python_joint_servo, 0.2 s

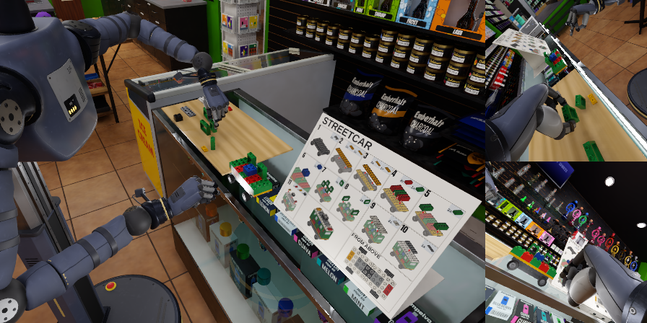R joints 0 36 -52 113 -91 -32 112, 456 -48 73, 78 37 -50, 45 22 86, 0, tips 21 44 80, 18 47 124, 6 43 74, -10 40 66, -22 39 60. L joints 69 82 -90 109 110 -43 -51, 433 329 86, 0 0 -100, -46 89 0, 15, tips 15 -25 124, 16 -66 125, 7 -45 63, -10 -43 56, -22 -42 51. Torso joints 865. Base. Camera 511 -748 674, 2 82 -58, 100 -3 0
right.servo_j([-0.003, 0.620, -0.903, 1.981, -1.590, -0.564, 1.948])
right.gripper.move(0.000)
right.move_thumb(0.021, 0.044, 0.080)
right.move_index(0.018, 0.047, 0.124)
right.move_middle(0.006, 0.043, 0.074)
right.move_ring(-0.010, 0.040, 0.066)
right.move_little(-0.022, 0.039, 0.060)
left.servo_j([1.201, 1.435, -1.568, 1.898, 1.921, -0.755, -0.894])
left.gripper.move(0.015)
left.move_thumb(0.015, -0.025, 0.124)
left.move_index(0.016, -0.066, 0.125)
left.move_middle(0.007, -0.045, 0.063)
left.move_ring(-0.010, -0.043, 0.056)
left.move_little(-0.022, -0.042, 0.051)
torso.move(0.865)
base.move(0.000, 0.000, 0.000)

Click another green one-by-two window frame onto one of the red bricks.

right.move_thumb(0.021, 0.045, 0.080)
right.move_index(0.017, 0.047, 0.124)
left.servo_j([1.200, 1.435, -1.568, 1.897, 1.923, -0.754, -0.895])
left.gripper.move(0.000)
left.move_thumb(0.017, -0.047, 0.118)
left.move_index(0.018, -0.045, 0.118)
left.move_middle(0.007, -0.044, 0.063)
left.move_little(-0.021, -0.041, 0.051)
